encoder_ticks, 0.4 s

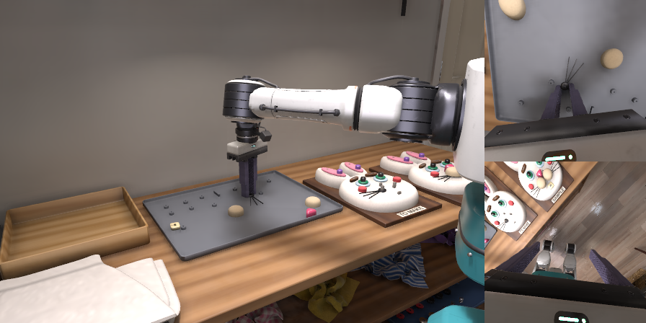R joints 110 14 -68 91 -68 115 -94, 371 -32 1091, 0 0 -100, 0 -100 0, 128. L joints 73 96 -88 75 -84 76 -129, 303 677 777, 0 0 -100, -95 30 0, 21. Torso joints 279. Base. Camera -638 216 1238, 84 43 -33, 45 -89 -3
3299,2207,1279,3085,1276,3360,980,128,2882,3139,1041,2902,1090,2909,578,21,279,0,0,2048

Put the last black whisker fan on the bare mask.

3299,2208,1279,3086,1276,3360,980,128,2894,3150,1072,2916,1077,2949,591,12,279,0,0,2048
